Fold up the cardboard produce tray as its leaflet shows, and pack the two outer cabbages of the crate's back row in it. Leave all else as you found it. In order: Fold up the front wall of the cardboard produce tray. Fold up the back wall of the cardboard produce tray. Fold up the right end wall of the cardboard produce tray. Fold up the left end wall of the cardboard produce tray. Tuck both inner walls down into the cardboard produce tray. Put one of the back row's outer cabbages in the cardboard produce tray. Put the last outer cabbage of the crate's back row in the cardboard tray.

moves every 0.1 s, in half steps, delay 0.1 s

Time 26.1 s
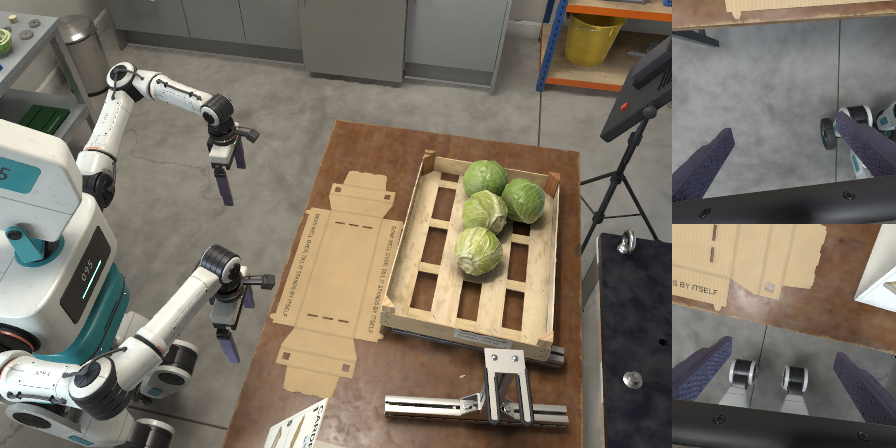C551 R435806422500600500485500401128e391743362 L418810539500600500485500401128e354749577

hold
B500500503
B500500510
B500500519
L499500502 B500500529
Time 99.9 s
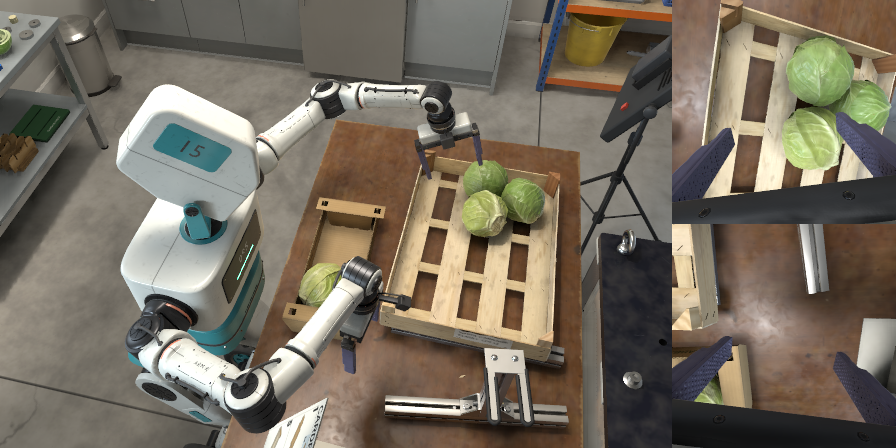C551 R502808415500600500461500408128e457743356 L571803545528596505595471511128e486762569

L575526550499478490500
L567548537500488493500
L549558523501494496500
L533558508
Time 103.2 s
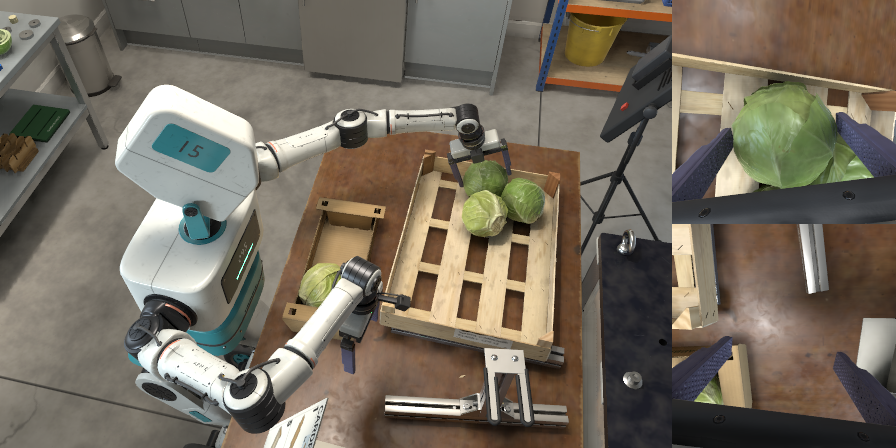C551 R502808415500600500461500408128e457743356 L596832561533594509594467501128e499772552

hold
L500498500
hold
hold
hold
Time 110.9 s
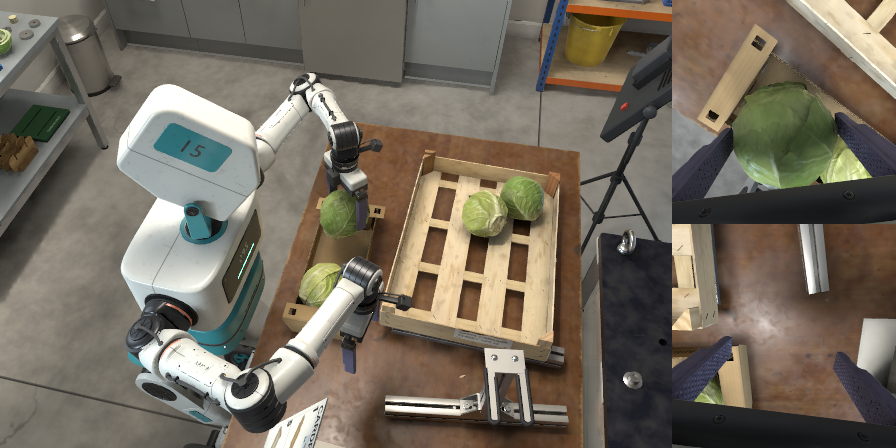C551 R503808415500600500461500408128e457743356 L495810514501600500553499415126e471765582

L493570496
L497564498
L500550500
L500538500
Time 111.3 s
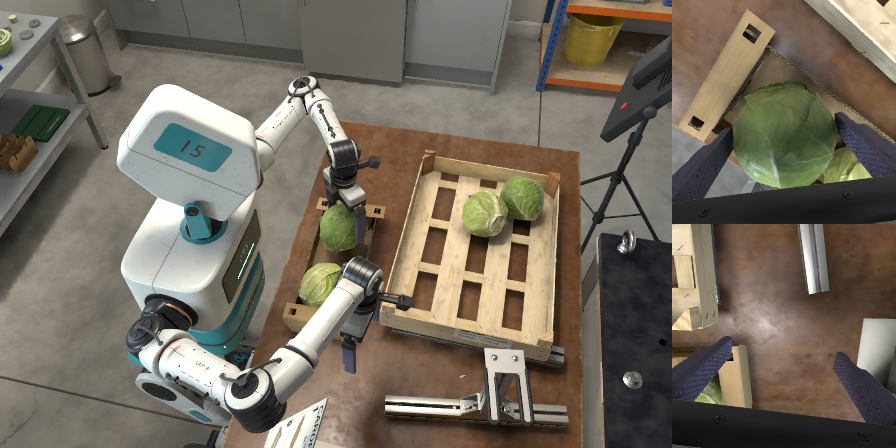C551 R503808415500600500461500408128e457743356 L494825513501600500553499415126e469769583

L500526500
L498514499
L497508501
L500508500500500500515
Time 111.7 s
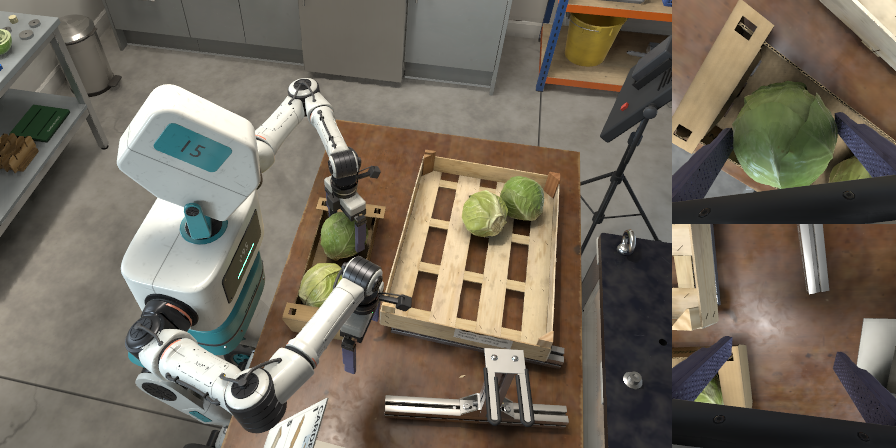C551 R503808415500600500461500408128e457743356 L494833513500600500553499415126e468771584

hold
hold
L500502500
L498496499
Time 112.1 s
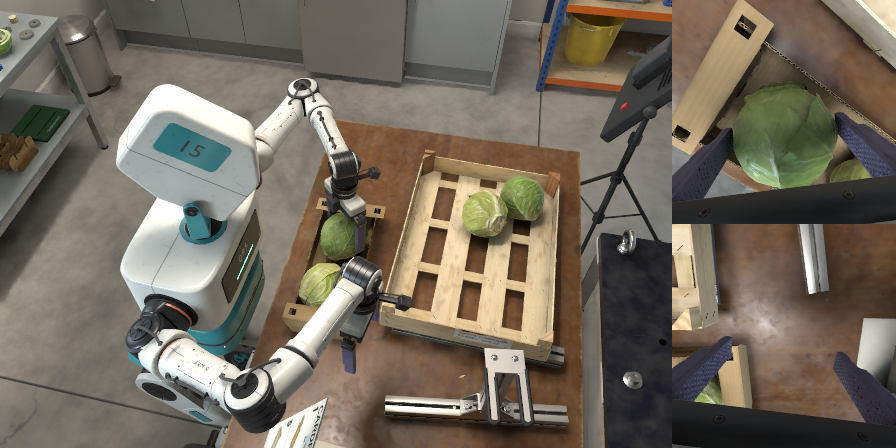C551 R503808415500600500461500408128e457743356 L494833513500600500553499415127e468771584

L498484499
L500478500
L499484502
hold
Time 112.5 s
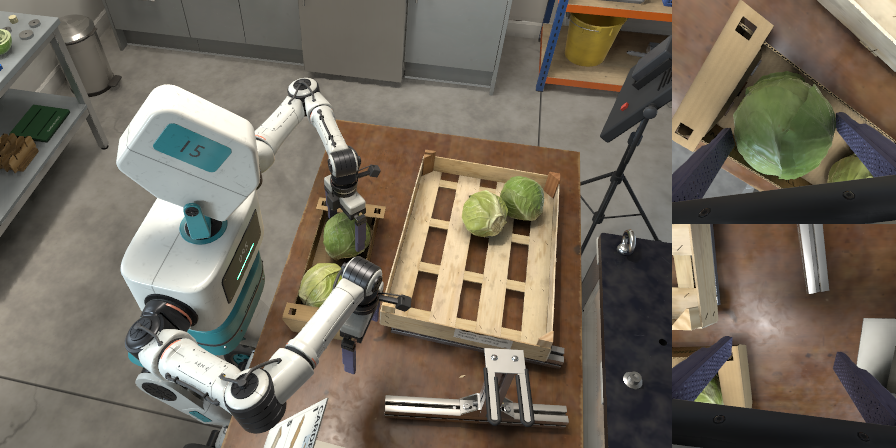C551 R502808415500600500461500408128e457743356 L494831513501600500553499415128e468770584

L500500500
hold
hold
hold
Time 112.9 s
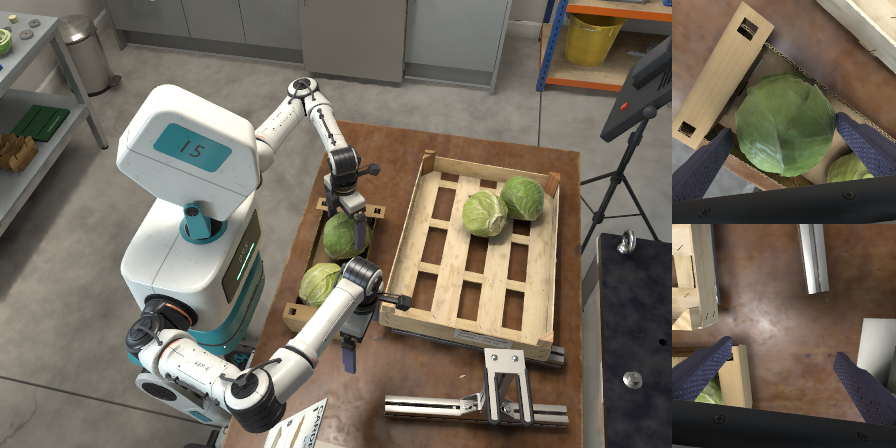C551 R503808415500600500461500408128e457743356 L494830513501600500553499415128e468770583

hold
L502502501
hold
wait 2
L500464500
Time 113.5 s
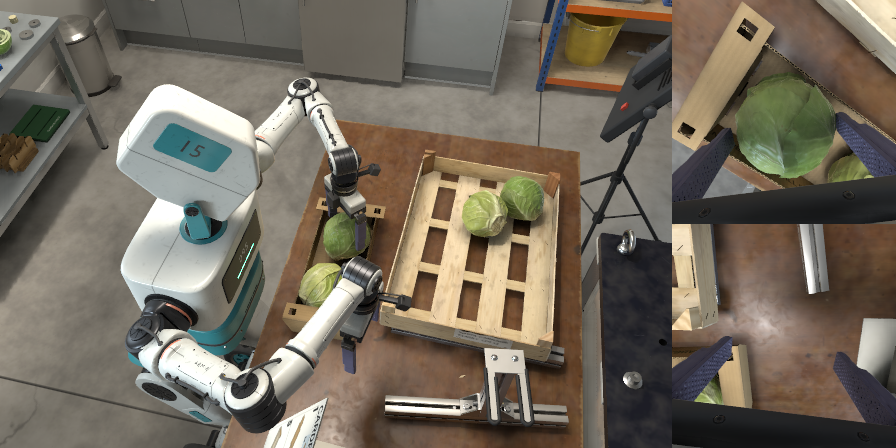C551 R503808415500600500461500408128e457743356 L494830513500600500553499415128e468770584

L500428500
L500412500
L500410500
L500412500e518472488
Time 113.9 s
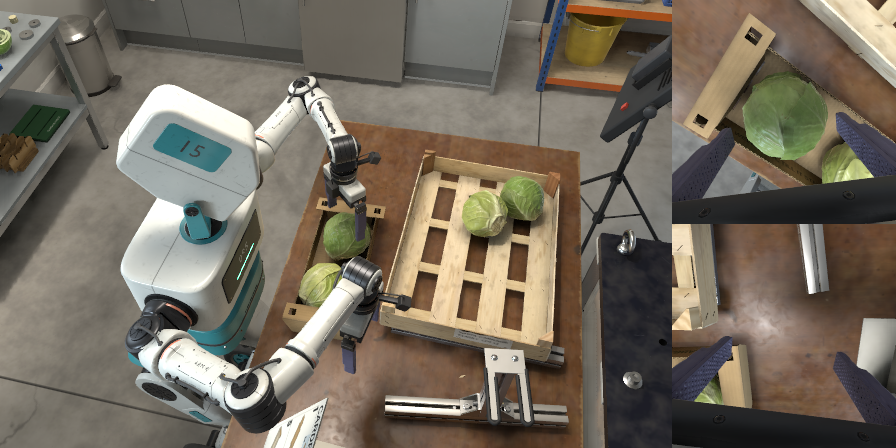C551 R502808415500600500461500408128e457743356 L494818513501600499553499415128e470768583

L498420499e520472484
L497450501e512480489
L499484502
hold
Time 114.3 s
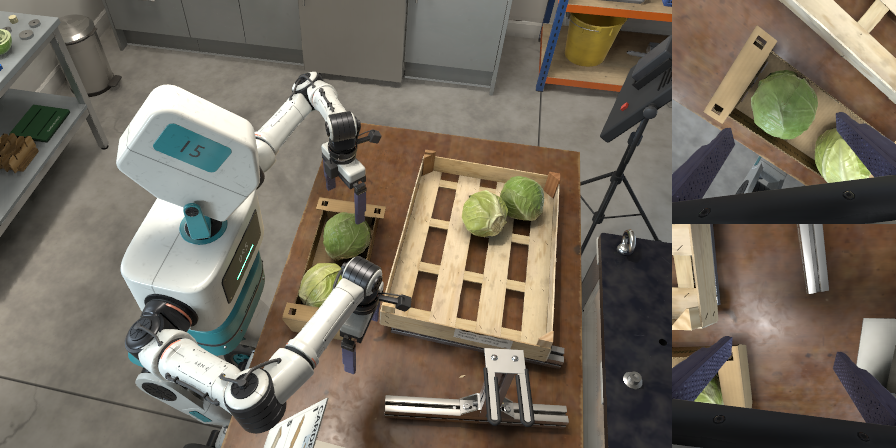C551 R503808415500600500461500408128e457743356 L494802513501600500553499415128e473763580

hold
hold
hold
hold
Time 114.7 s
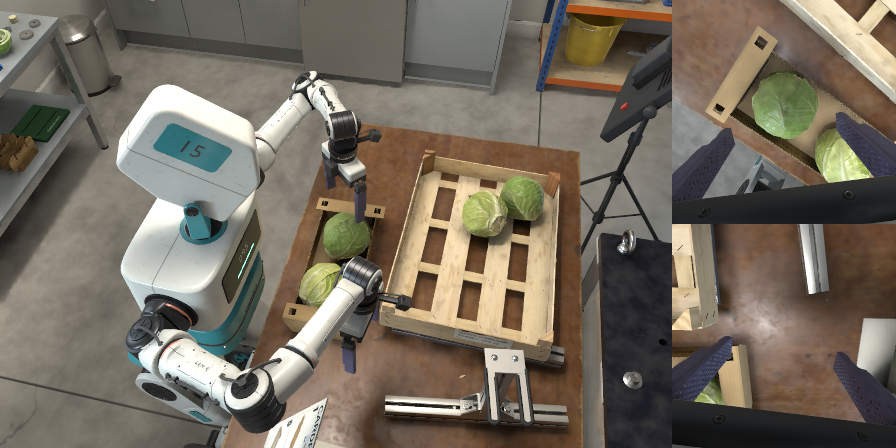C551 R503808415500600500461500408128e457743356 L494801513501600500553499415128e473763580

hold
hold
hold
hold
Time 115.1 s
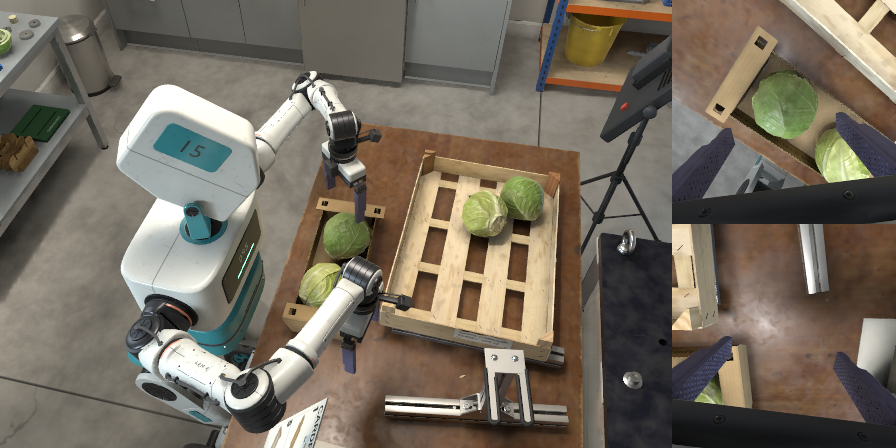C551 R503808415500600500461500408128e457743356 L494802513500600500553499415128e473763580

done
